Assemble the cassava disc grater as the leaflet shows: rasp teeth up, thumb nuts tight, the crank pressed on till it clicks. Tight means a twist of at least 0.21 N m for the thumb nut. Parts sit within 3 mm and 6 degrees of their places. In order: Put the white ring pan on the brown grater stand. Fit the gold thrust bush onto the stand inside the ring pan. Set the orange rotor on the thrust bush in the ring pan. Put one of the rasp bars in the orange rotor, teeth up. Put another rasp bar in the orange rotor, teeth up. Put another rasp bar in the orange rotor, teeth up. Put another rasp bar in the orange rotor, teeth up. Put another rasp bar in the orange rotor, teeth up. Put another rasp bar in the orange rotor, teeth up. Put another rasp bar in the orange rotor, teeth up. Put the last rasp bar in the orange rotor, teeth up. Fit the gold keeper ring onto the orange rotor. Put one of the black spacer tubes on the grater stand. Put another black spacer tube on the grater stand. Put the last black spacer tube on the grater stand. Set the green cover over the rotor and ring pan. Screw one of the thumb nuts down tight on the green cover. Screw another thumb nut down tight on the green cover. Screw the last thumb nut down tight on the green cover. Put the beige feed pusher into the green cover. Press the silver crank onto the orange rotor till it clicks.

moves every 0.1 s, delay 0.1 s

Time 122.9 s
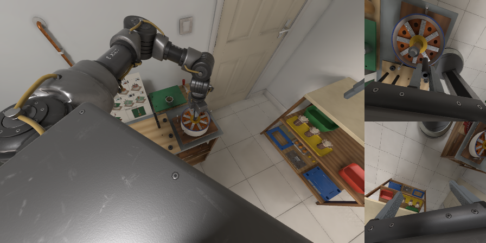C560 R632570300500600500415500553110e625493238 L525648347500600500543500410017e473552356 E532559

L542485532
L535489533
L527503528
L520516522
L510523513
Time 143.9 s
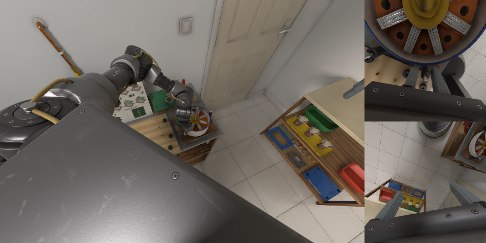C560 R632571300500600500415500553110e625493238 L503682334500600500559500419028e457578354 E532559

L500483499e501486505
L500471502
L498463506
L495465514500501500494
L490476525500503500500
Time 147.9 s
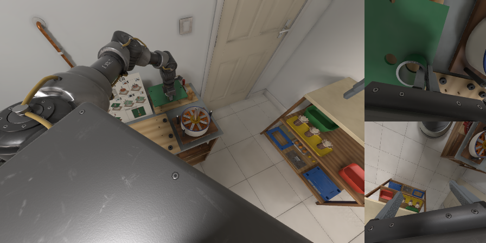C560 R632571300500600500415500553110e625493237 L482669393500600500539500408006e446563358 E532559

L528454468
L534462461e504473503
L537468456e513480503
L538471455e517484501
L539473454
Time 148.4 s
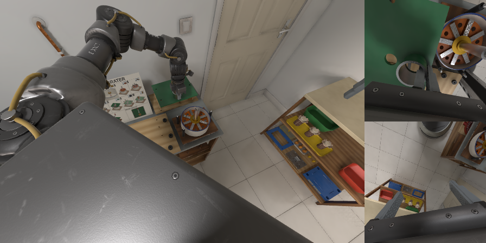C560 R632571300500600500415500553110e625493237 L500650372500600500539500408006e448550360 E532559

L539474455
L538475455
L538474455
L538474456e539481494
L536477459e543474490
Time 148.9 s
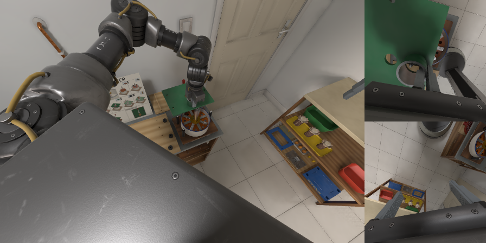C560 R632571300500600500415500553110e625493237 L520637348500600500539499408006e465543358 E532559

L529489466e538484490
L522503474
L512516485
L504521495
L499514500
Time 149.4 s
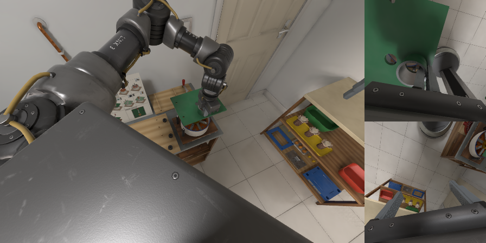C560 R632571300500600500415500553110e625493238 L530640337500600499539499408006e478544355 E532559

L499505500
L500504499
L500509498
L500511499
L500511501502499501500
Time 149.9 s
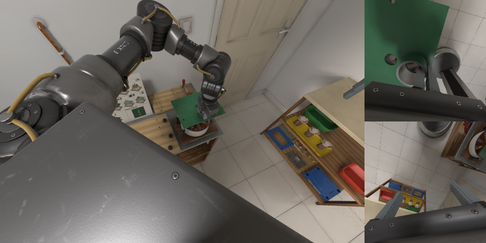C560 R632571300500600500415500553110e625493238 L530645336500600499539499408006e479548355 E532559

L500506502
L499501500
hold
hold
hold
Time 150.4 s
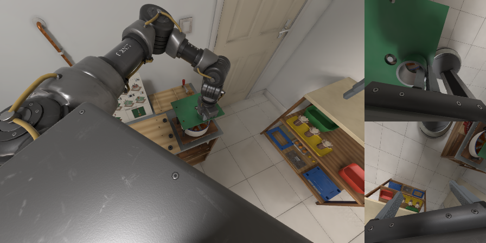C560 R632571300500600500415500553110e625493238 L530647336500600500539500408006e480549355 E532559

hold
L500502501501501500500
L501506501
L500508501
L500509500
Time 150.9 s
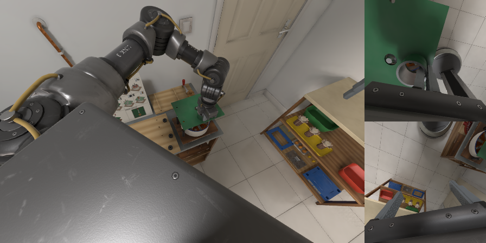C560 R632571300500600500415500553110e625493237 L530649337500600500539500408006e480551354 E532559

L500514500
L500520500
L500524500
L500525500
L499522500
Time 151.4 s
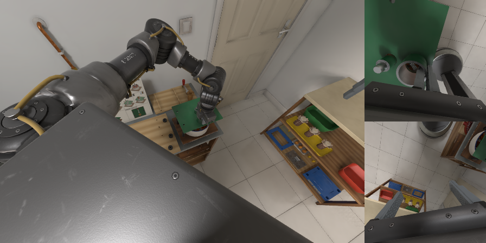C560 R632571300500600500415500553110e625493237 L530661337500600500538500408006e481559353 E532559

L499517500
L499509500
hold
hold
hold
L500500500
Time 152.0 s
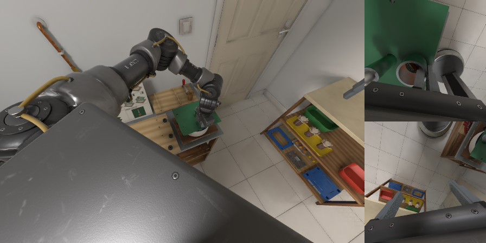C560 R632571300500600500415500553110e625493238 L530666337500600500539500408006e481563352 E532559

L500502500
L500504500
L500505500
L500505499
L500504499
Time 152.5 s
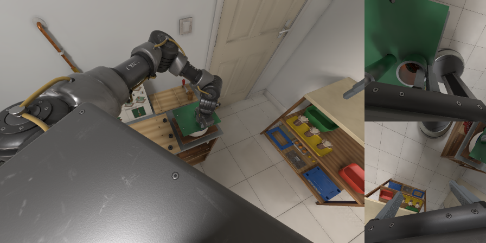C560 R632571300500600500415500553110e625493238 L530669337500600500539500408006e482565352 E532559

L500504500
L500504501
L500504500
L500503500
hold
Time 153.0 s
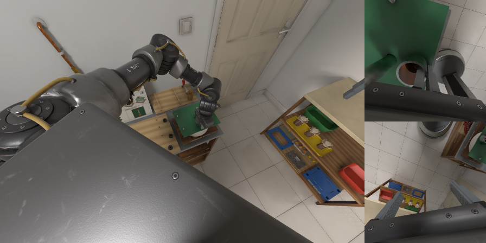C560 R632571300500600500415500553110e625493238 L530672337500600500539500408006e482567351 E532559

hold
hold
L500500500500500500514
hold
hold
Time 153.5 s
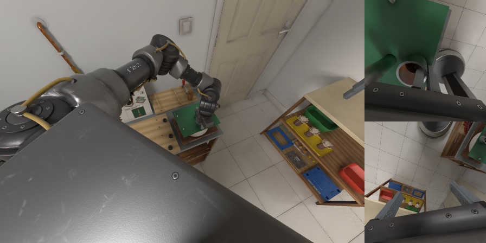C560 R632571300500600500415500553110e625493238 L530672337500600500539500408020e482567351 E532559

hold
hold
L500491499
L499478499e500483504
L499468500e497475506
L498465500500500500520e495473506
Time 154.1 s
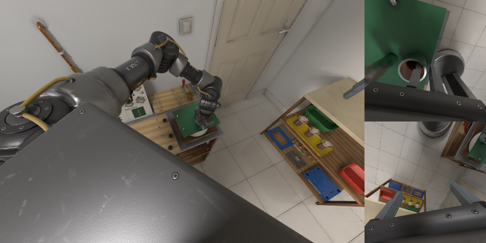C560 R632571300500600500415500553110e625493238 L530666337500600500539500408020e482561353 E532559

L492474500500499500500e491480506
L482489499500497501500e485493506
L469504498499494500500e473504508
L456514498499492500500
L448520497500491500500
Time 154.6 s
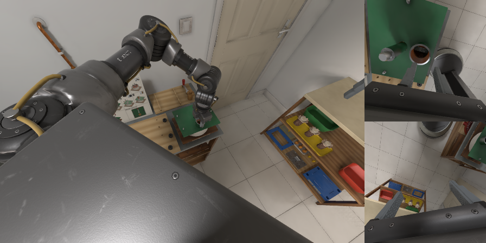C560 R632571300500600500415500553110e624493238 L520659336500600500544500410040e470558357 E532559

L445522496500490500500
L445522496500490500500
L446521496500490500500
L453522497500491500500
L462525498500493500500
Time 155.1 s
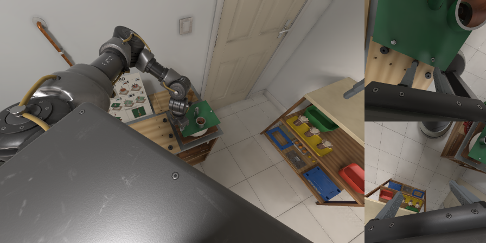C560 R632571300500600500415500553110e625493238 L491670334500600500560500420040e444567358 E532559

L476533499500495500500e482519494
L489540499500498500500
L496537499
L499528500
L500516500
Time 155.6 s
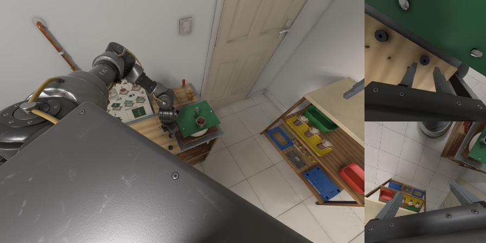C560 R632571300500600500415500553110e625493238 L482689334500600500564500424040e440578354 E532559

L499505500
hold
hold
L501508500
L501516500
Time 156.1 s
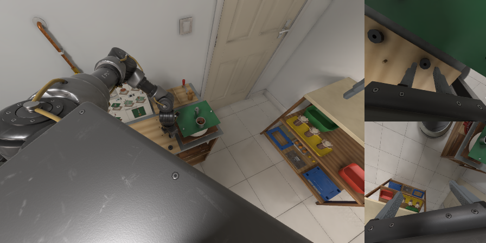C560 R632571300500600500415500553110e625493238 L482692334500600500564500423040e441580354 E532559

L501517500
L500513500500500500478
L499507500
hold
hold
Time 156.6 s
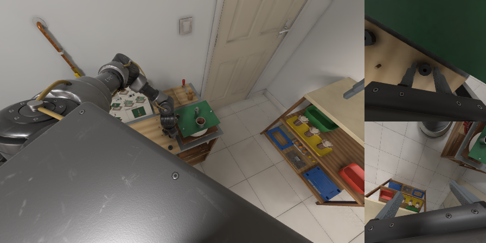C560 R632571300500600500415500553110e625493238 L482699334500600500564500424032e442584352 E532559

hold
hold
L500498500
L500487500
L500472500
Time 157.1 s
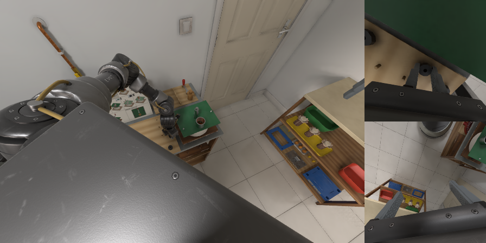C560 R632571300500600500415500553110e625493238 L482696334500600500564500424027e441583352 E532559

L500456500e496469511
L501446500
L504449505499498501500
L510459511499494501500
L519473522500482501500
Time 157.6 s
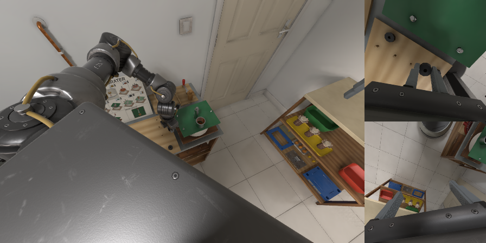C560 R632570300500600500415500553110e625493238 L484671336500600500567500426027e439566358 E532559

L528483533500470500500
L533490541500464500500
L538492544500462500500
L540494542500461500500e533499500
L541495537501462500500e536502498
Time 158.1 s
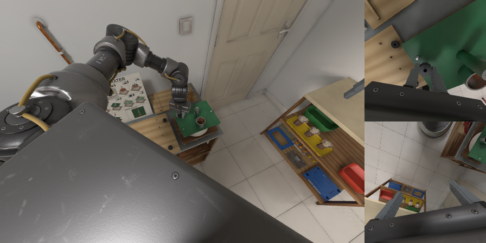C560 R632571300500600500415500553110e625493237 L502666357500600499599500483027e451563358 E532559

L542495531501462500500e538505496
L544496525501461500500e543505494
L549495518501462500500
L554494511501464500500
L556494501500465500500
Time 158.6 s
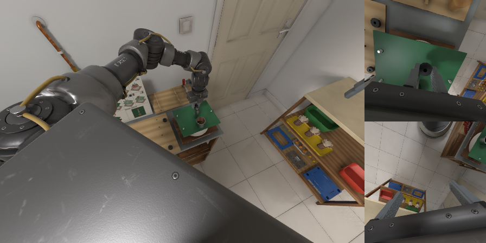C560 R632570300500600500415500553110e625493237 L528662369500600500585500552027e476565354 E532559

L554495493500468500500
L546496489501475500500
L534498489501482500500
L519504493501490500500
L507509497500496500500
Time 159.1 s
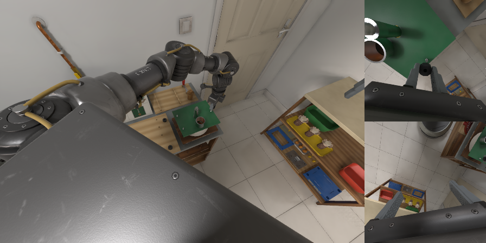C560 R632570300500600500415500553110e624493238 L549661365500600500557500582027e498569343 E532559

L501507500
hold
hold
L500500499
hold
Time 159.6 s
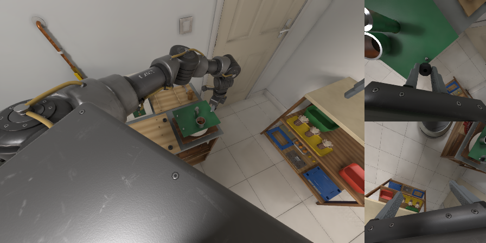C560 R632570300500600500415500553110e625493238 L550663365500600500556500583027e500570341 E532559

hold
L497503502
L495506504
L495508504
L496507504
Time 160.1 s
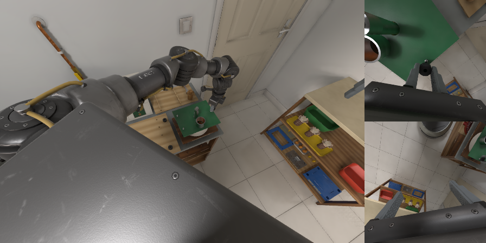C560 R632570300500600500415500553110e625493238 L548665366500600500556500583027e499571341 E532559

L498507502
L499507501
L500507500
L500506500
L500505500
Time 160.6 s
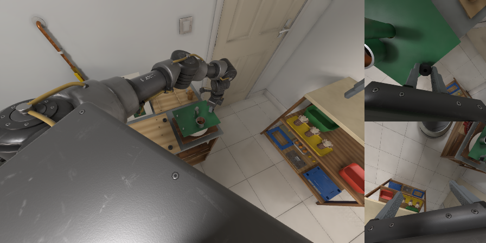C560 R632570300500600500415500553110e625493238 L548669367500600500556500583027e500574340 E532559

L500505500
hold
hold
hold
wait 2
L500501500500522500500
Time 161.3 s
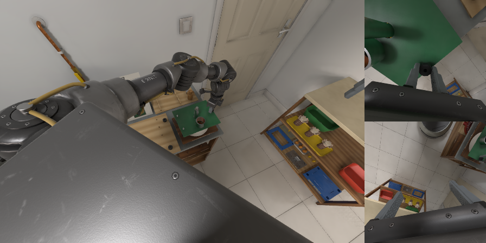C560 R632570300500600500415500553110e625493238 L548670367500600500556500583027e501575339 E532559

L500501500500544500500
L499501500500552500500
L499501500500553500500
L499501500500552500500
L499501500500553500500
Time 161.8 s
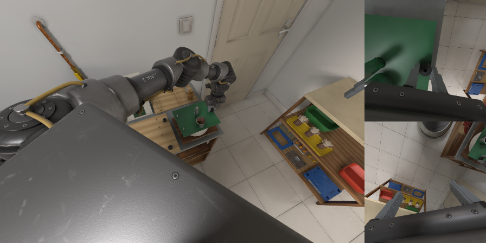C560 R632570300500600500415500553110e625493238 L548670367500600500600500506027e501570340 E532559

L499501500500552500500
L499501500500552500500e501495500
L499501500500553500500e501500500
L499501500500553500500e500501500
L499501500500553500500
